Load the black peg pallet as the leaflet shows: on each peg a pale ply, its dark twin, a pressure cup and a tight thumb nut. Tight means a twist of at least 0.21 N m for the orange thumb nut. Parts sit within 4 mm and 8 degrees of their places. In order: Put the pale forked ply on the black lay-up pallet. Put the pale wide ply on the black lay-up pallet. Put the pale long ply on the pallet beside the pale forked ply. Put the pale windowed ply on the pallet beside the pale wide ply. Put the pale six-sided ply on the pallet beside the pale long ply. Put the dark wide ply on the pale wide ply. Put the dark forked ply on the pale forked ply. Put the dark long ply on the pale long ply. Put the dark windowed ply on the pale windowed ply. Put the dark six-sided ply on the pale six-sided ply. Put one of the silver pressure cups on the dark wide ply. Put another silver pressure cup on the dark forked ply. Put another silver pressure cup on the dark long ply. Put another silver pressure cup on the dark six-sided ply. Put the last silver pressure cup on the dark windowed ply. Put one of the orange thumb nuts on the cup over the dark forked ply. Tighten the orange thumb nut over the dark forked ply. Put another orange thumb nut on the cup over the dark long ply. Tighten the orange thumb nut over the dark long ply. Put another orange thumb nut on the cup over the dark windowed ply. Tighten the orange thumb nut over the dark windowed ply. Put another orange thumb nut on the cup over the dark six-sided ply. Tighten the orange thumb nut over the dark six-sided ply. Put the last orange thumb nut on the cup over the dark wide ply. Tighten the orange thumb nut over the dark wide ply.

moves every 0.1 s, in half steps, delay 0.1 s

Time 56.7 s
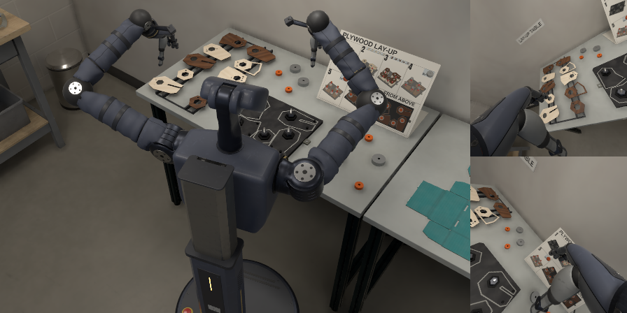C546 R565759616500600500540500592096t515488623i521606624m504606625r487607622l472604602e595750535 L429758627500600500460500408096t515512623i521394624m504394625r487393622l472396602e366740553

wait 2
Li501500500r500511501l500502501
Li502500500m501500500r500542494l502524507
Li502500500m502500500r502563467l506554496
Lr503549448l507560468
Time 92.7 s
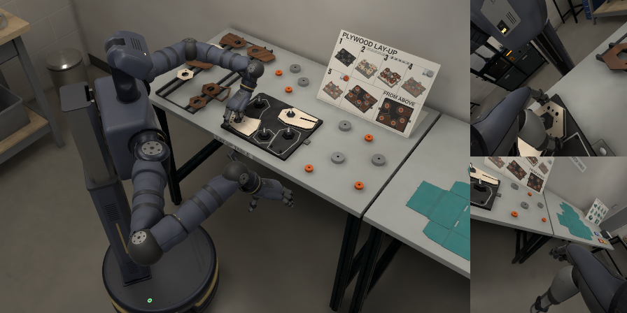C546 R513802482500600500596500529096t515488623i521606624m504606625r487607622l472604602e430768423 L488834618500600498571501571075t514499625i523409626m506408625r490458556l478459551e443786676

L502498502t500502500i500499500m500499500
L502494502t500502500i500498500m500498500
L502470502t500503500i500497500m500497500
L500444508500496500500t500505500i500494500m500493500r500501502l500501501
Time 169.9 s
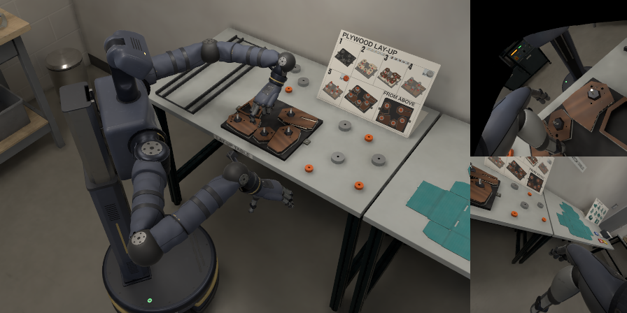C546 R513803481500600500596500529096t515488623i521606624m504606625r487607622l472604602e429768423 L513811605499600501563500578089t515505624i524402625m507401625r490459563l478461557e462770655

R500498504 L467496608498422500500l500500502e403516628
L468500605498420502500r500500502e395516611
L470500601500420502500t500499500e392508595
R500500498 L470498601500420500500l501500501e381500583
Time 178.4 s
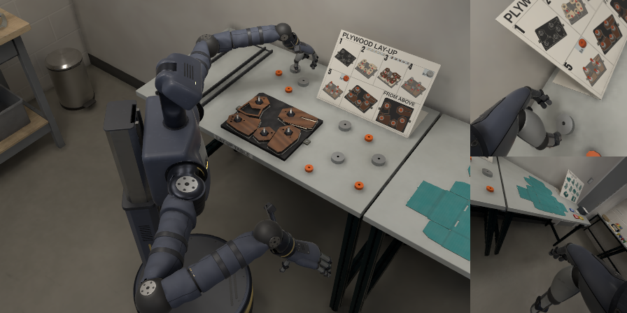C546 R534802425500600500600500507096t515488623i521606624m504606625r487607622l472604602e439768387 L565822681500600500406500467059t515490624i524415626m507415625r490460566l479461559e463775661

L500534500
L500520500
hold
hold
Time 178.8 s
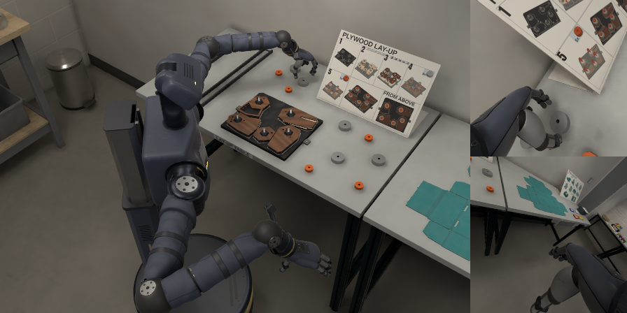C546 R534802425500600500600500507096t515488623i521606624m504606625r487607622l472604602e439768387 L565828681500600500406500466062t515492624i524415626m507415625r490460566l479461559e463776661

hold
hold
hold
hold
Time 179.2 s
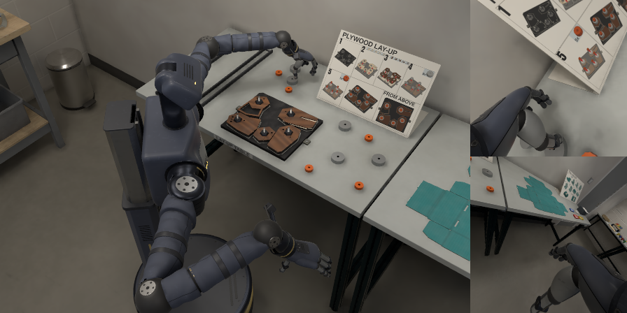C546 R534802425500600500600500507096t515488623i521606624m504606625r487607622l472604602e439768387 L565828681500600500406500466062t515492624i524415626m507415625r490460566l479461559e463776661

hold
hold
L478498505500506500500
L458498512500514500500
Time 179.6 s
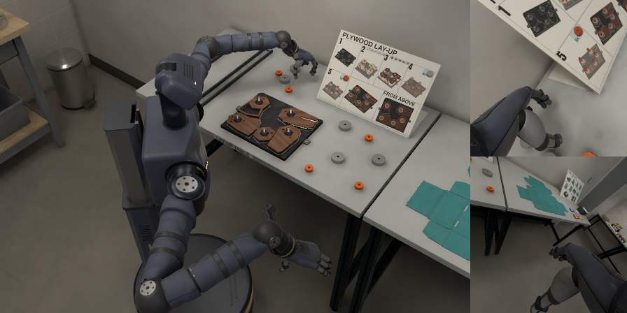C546 R534802425500600500600500507096t515488623i521606624m504606625r487607622l472604602e439768387 L564828681500600500406500467062t515492624i524415626m507415625r490460566l479461559e461775661

L443500518500518500500
L439500521500518500500
L451498516500516500500
L466498511500512500500
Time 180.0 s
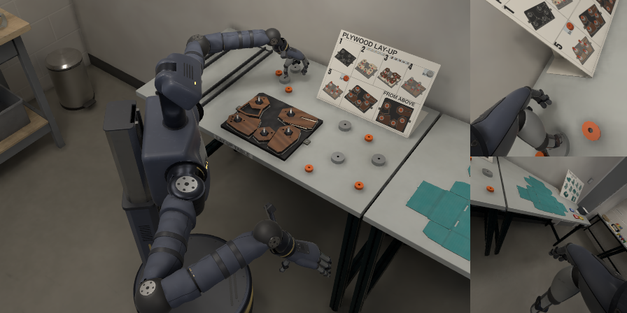C546 R534802425500600500600500507096t515488623i521606624m504606625r487607622l472604602e439768387 L552828685500600500402500479062t515492624i524415626m507415625r490460566l479461559e450774663

L484500505
hold
hold
hold
L484514505
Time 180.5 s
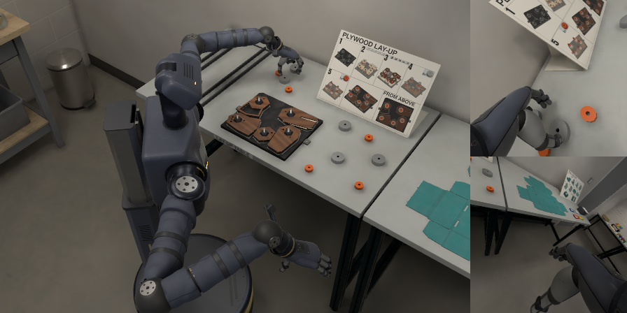C546 R534802425500600500600500507096t515488623i521606624m504606625r487607622l472604602e439768387 L549828686500600500401500483062t515492624i524415626m507415625r490460566l479461559e448774663

L470528509
L474532509
L488532505
L496526500
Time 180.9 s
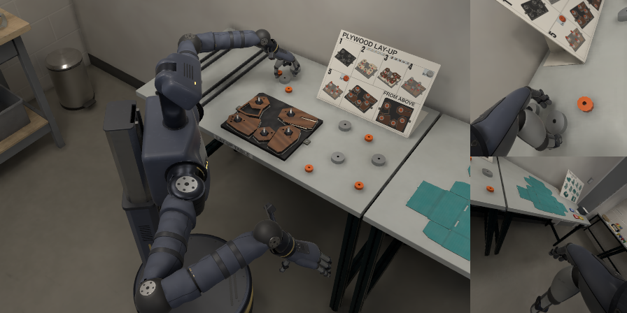C546 R534802425500600500600500507096t515488623i521606624m504606625r487607622l472604602e439768387 L544834688500600500401500483062t515492624i524415626m507415625r490460566l479461559e445773663

L500518498
L500508500
hold
hold
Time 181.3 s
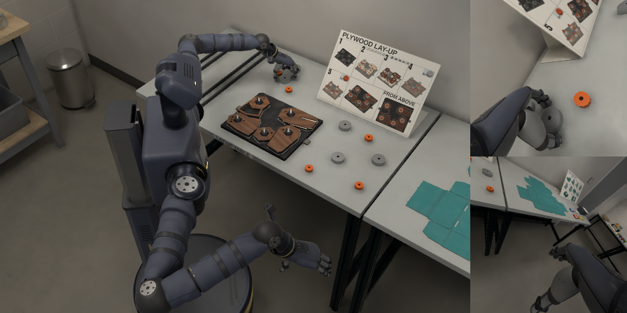C546 R534802425500600500600500507096t515488623i521606624m504606625r487607622l472604602e439768387 L544837688500600500401500483062t515492624i524415626m507415625r490460566l479461559e445774663

L500500500
Lt500496500i500504500m500504500
Lt500495500i500505500m500505500
Lt500495500m500505500
Lt500496500i500505500m500505500
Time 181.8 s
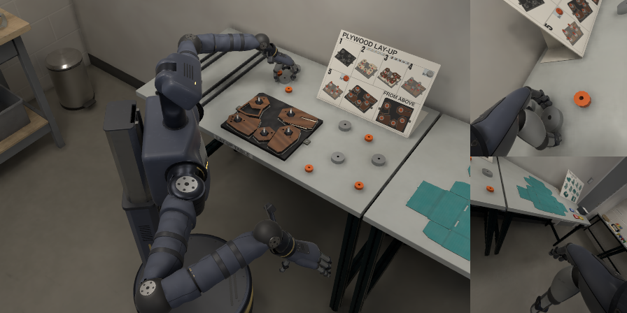C546 R534802425500600500600500507096t515488623i521606624m504606625r487607622l472604602e439768387 L544837688500600500401500483054t515488624i524419626m507419625r490460566l479461559e445774663

Lt500496500i500505500m500505500
Lt500496500i500505500m500505500
Lt500496500i500505500m500505500
Lt499500500i500501500m500501500
Lt500493499i500503499m500502499r500500499
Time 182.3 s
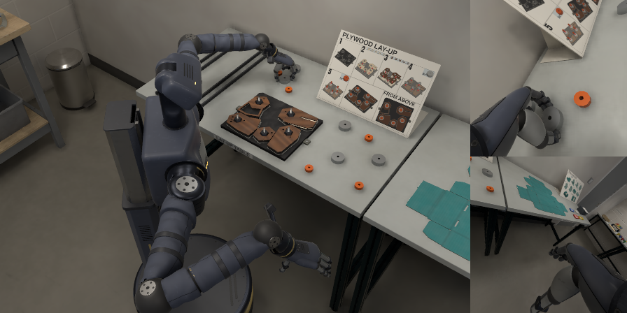C546 R534802425500600500600500507096t515488623i521606624m504606625r487607622l472604602e439768387 L544837688500600500401500483045t515485625i524425626m507425626r490460566l479461559e445774663

Lt501486498i499506499m500505498r500500497l500500497
L500496500t502482497i499508499m499508498
L500472500r500500497
L500442500t501482497i499510498m500509498r500500497l501500498
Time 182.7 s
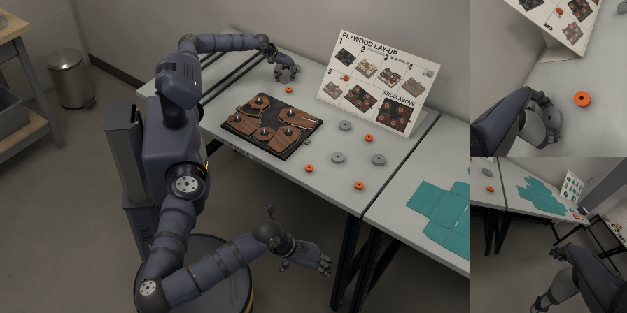C546 R534802425500600500600500507096t515488623i521606624m504606625r487607622l472604602e439768387 L544836688500600500401500483043t515483624i524425625m506425625r491460564l479460557e445773663

L496414496500504500500l501499498
L489402484500514502500r499500497l500499498
L468420457500536502500
L445448430500558500500r500500497l500500498
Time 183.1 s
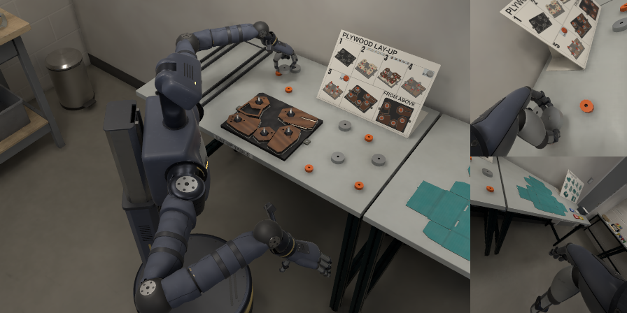C546 R534802425500600500600500507096t515488623i521606624m504606625r487607622l472604602e439768387 L542818685500600500400500491043t515483624i524425625m506426625r490460560l479460554e441771663

L430474413498574500500e448498496
L424492403498582500500r500499498l500499498e452502496
L424500401498586500500e460502496
L424500399498586502500e470500495
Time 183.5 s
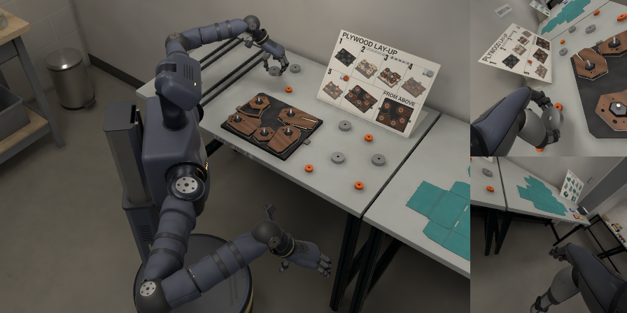C546 R534802425500600500600500507096t515488623i521606624m504606625r487607622l472604602e439768387 L527813665500600501411500546043t515483624i524425625m506426625r490459558l478459552e429771661

L424502399498586502500r500499499l500499499e478504497
L422502399498586502500
L422502399498586502500
L424502399498586502500t502482497r499499499
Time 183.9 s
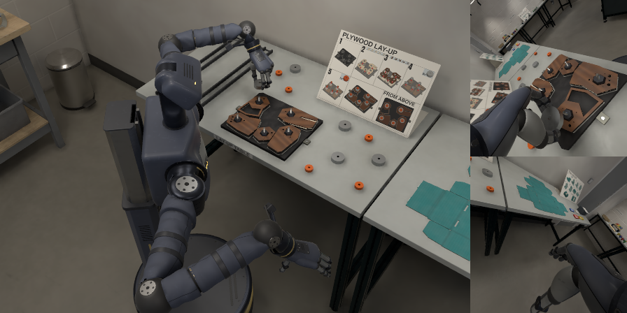C546 R534802425500600500600500507096t515488623i521606624m504606625r487607622l472604602e439768387 L512813646501600501451499587043t515483624i524425625m506426625r490458557l478458551e426771661

L424502401498584502500
L426504403498582502500
L439520421498568502500
L456540444498548502500
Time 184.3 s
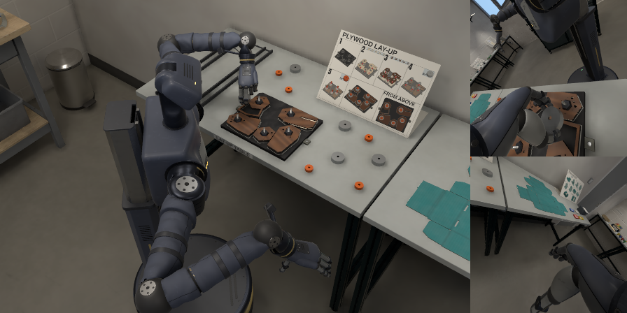C546 R534802425500600500600500507096t515488623i521606624m504606625r487607622l472604602e439768387 L496813624501600501512499599043t515483624i524425625m506426625r489458556l478458551e426771661

L475548469498526502500
L492542490
L500524498
hold
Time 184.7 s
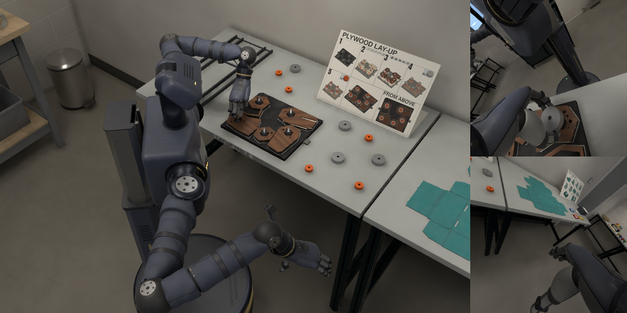C546 R534802425500600500600500507096t515488623i521606624m504606625r487607622l472604602e439768387 L490822617501600501535499594043t515483624i524425625m506426625r489458556l478458551e427771661

hold
hold
L500506500
L502512500
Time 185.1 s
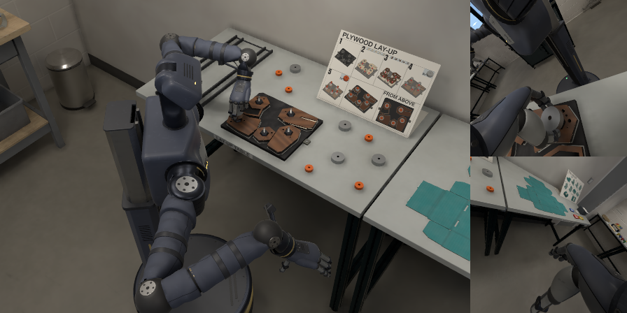C546 R534802425500600500600500507096t515488623i521606624m504606625r487607622l472604602e439768387 L490824616501600500534499594043t515483624i524425625m506426625r489458556l478458551e428771661

L502516500
L500514500
L500508500
hold
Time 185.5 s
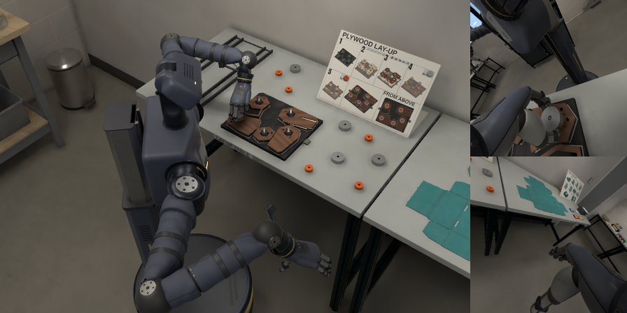C546 R534802425500600500600500507096t515488623i521606624m504606625r487607622l472604602e439768387 L490827616500600500534500594043t515483624i524425625m506426625r489458556l478458551e428771661

hold
L500512500
L500522500
L500516500
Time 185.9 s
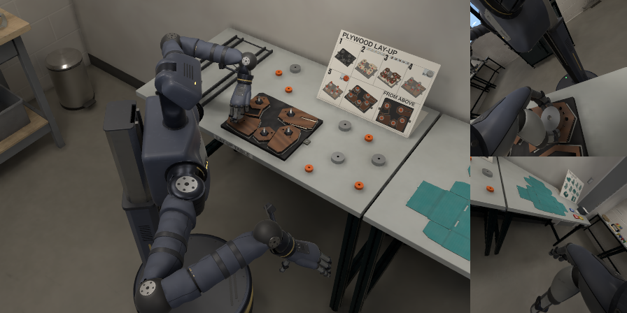C546 R534802425500600500600500507096t515488623i521606624m504606625r487607622l472604602e439768387 L490828616500600501534499594043t515483624i524425625m506426625r489458556l478458551e428771661

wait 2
Lt501486498i499507499m500506499
Lt500495500i500502500m500502500
L500498500t500501500i500499500m500499500
L500494500t500502500i500498500m500498500
L504472498500498500500t500503500i500497500m500497500
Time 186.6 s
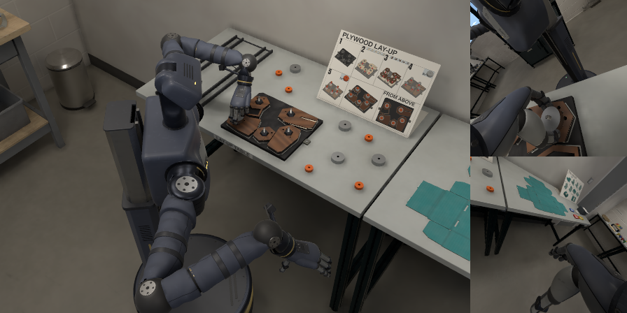C546 R534802425500600500600500507096t515488623i521606624m504606625r487607622l472604602e439768387 L490829616500600500534499594046t515485625i524424625m506424625r489458556l478458551e428771661

L512450497500496500500t500504500i500496500m500496500
L540444496500488500500t500507500i500492500m500492500r500500503l501502503
L574450493500480500500t500505500m500493500r500501504l501503504
L600472490500474502500r500500505l500501503
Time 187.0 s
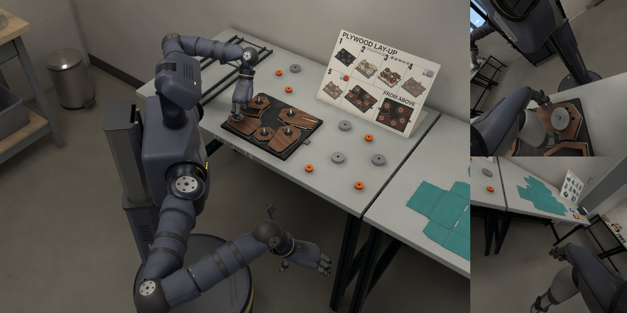C546 R533802425500600500600500507096t515488623i521606624m504606625r487607622l472604602e439768387 L496819616501600501528499596058t515490625i524417625m507418625r490458558l478459553e435771662

L614492489500468500500r500500504l500500502
L618500487500466500500r500500503l500500502
L618500487500468500500
Re500500502 L618500487500468498500r500500502l500500502e586500488
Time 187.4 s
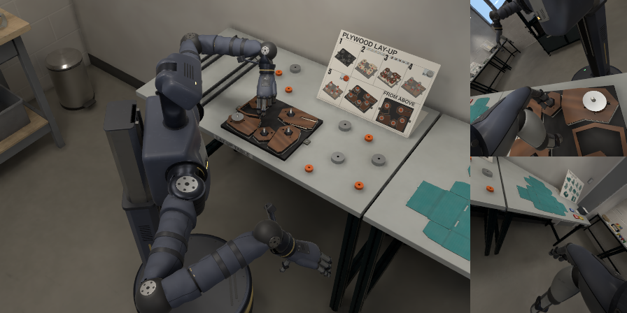C546 R534802425500600500600500507096t515488623i521606624m504606625r487607622l472604602e439768387 L521817613499600500505500600062t515492625i524415625m507415625r490458563l478460556e455773662

L620502489500466498500e581494485
L620500489502466498500l501500502
L618502489502466498500r500501501
L618502489500466498500
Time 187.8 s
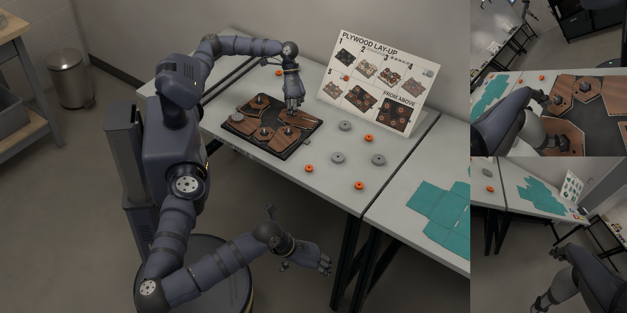C546 R534802425500600500600500507096t515488623i521606624m504606625r487607622l472604602e439768387 L548816611499600500480500598062t515492625i524415625m507415625r490458564l478460558e474773658

L618502489500468498500r500501501l500501501
L618502489502468498500e580494459
L620502489502466498500e578492451
L620502489502466498500e578494443
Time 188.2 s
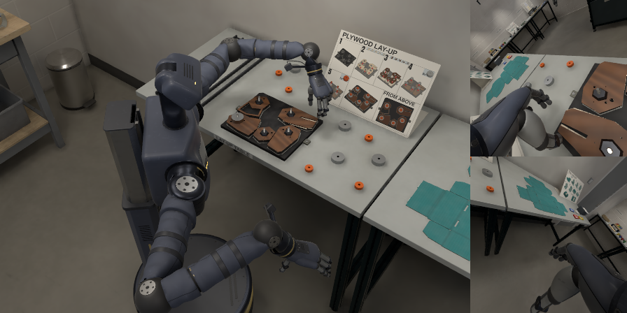C546 R534802425500600500600500507096t515488623i521606624m504606625r487607622l472604602e439768387 L570817609499600499459500591062t515492625i524415625m507415625r490460566l478461559e488773651

L614506489502468498500e575498439
L590528494502474496500e556508448
L558552498502482498500
L530554501
